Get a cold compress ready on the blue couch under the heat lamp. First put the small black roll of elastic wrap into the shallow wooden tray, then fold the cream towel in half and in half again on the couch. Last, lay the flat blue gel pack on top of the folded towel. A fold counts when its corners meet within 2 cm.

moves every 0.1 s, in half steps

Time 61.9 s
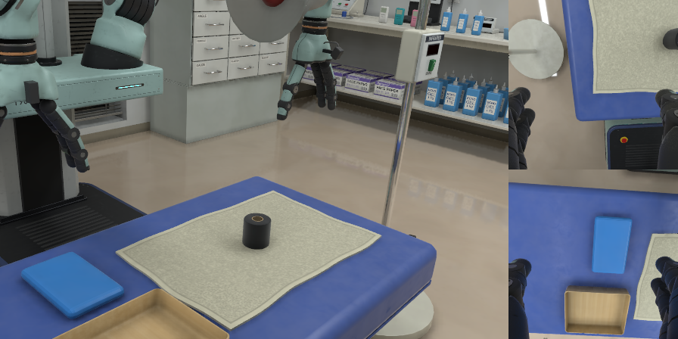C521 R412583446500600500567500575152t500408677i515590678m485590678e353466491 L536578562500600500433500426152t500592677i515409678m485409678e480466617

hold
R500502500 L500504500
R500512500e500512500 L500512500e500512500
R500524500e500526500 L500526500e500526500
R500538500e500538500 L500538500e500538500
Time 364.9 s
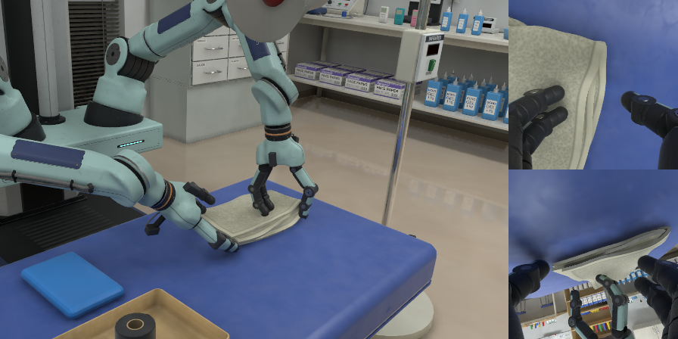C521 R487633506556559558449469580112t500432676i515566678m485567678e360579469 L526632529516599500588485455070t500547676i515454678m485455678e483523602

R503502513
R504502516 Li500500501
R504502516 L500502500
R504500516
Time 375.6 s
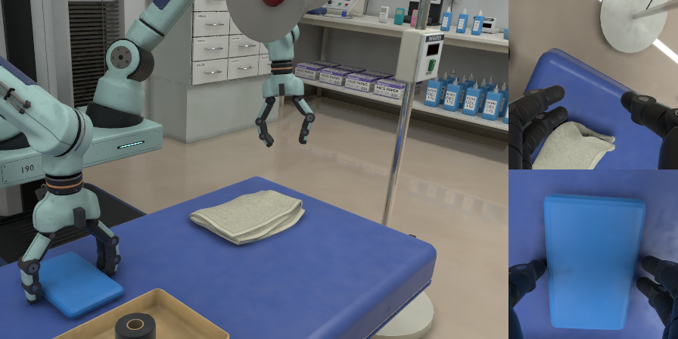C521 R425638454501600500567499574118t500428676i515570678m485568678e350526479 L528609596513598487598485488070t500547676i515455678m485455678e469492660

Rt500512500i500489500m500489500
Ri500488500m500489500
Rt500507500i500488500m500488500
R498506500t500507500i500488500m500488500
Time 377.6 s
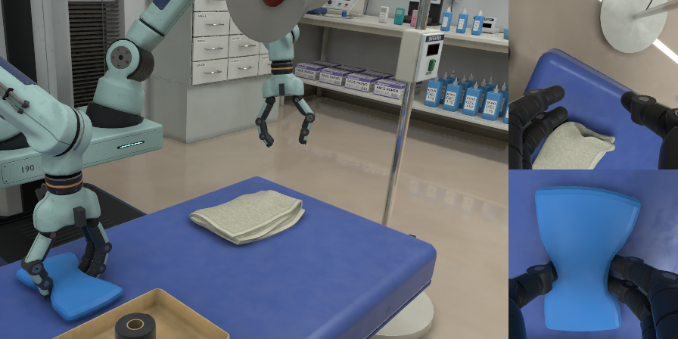C521 R425638454502600501567498575048t500451676i515522677m485521677e349526478 L528609596513598487598485488070t500547676i515455678m485455678e469492660

Rt500532494i500478492m500478492
R500506502t500528494i500480493m500480493
Rt500524494i500482494m500482494
Rt500519495i500485496m500485496
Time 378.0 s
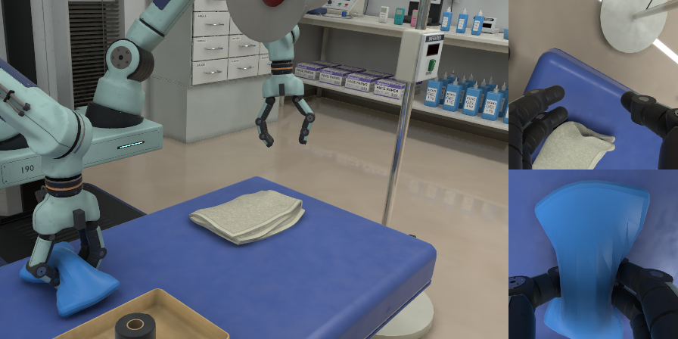C521 R424639454501600501567499574000t500481670i515501671m485501671e350527478 L528610596513598487598485488070t500547676i515455678m485455678e469492660

Rt500512497i500488498m500488497
Rt500510498i500489498m500489498
Rt500509498i500489498m500489498
Rt500509497i500490497m500490497
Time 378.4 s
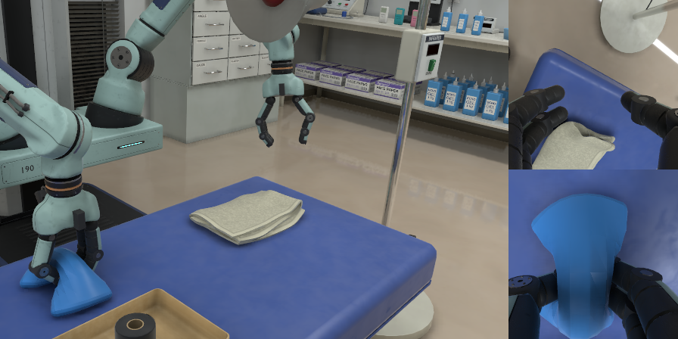C521 R425639455501600501567498575000t500486671i515494672m485494672e349527478 L528609596513598487598485488070t500547676i515455678m485455678e469492660

Rt500507499i500492498m500491498
Rt500504500i500495499m500495499
Rt500500502i500499501m500499501
Rt500497502i500501501m500502501
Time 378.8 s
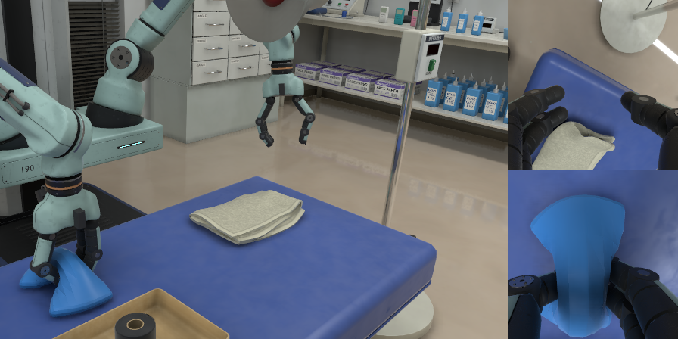C521 R425638455501600501567498575000t500485672i515495674m485494674e350527478 L528609596513598487598485488070t500547676i515455678m485455678e469492660

Rt500495502i500503501m500503501
Rt500494502i500503501m500503501
Rt500494503i500503502m500503502
Rt500494503i500502502m500503502
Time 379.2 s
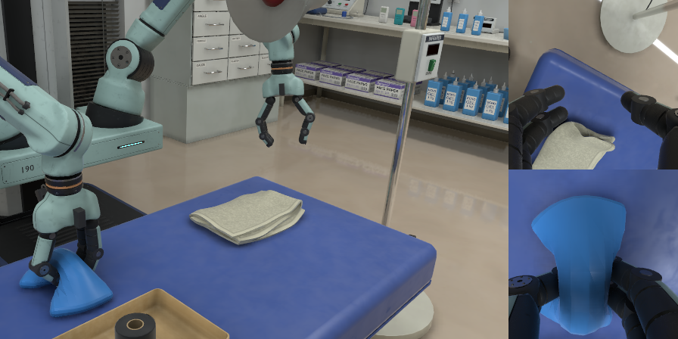C521 R425638455501600501567498575000t500481674i515499676m485499676e350526478 L528609596513598487598485488070t500547676i515455678m485455678e469492660

Ri500502501
R500498500t500495502i500502501m500502501
R501470502500494500500e493490502
R503438505500488500500m500501500
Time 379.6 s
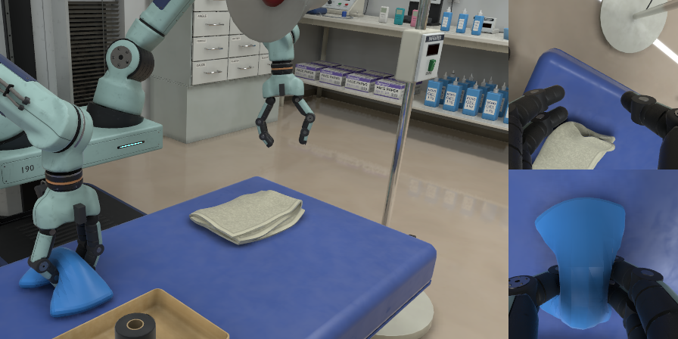C521 R425634455501600501565499576006t500474677i515502678m485502678e349526479 L528609595513598487598485488070t500547676i515455678m485455678e469492660

R507414506500486500500
R510408511500484500500t500501500
R525414525500476500500
R539426543500466502500
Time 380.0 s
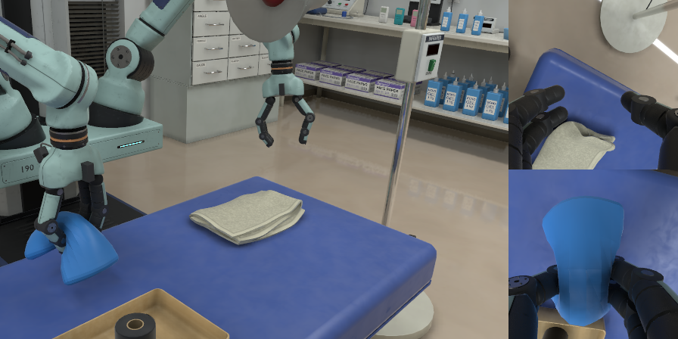C521 R428617458501600501553499585008t500472678i515502678m485503678e348517484 L528609596513598487598485488070t500547676i515455678m485455678e469492660

R558454566501458502500t500502499
R570480582502452500500i500499500e549504508
R576496589500450500500m500499500e556514506
R579500588498450500500
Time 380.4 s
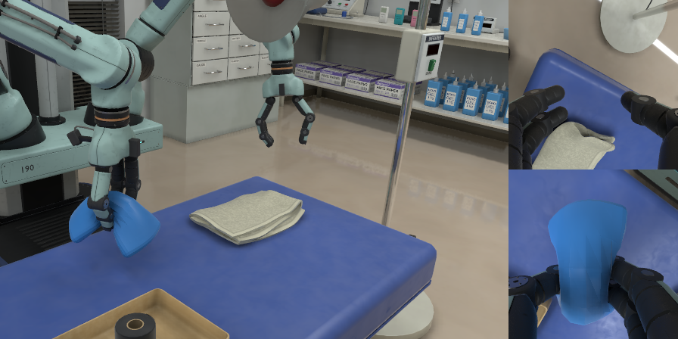C521 R443613475500600502521498598009t500472677i515503679m485504678e357517486 L528610596513598487598485488070t500547676i515455678m485455678e469492660

R578500590500450500500i500499499
R578500590500450500500
R576500589500450500500
R576498589500450500500e573520523
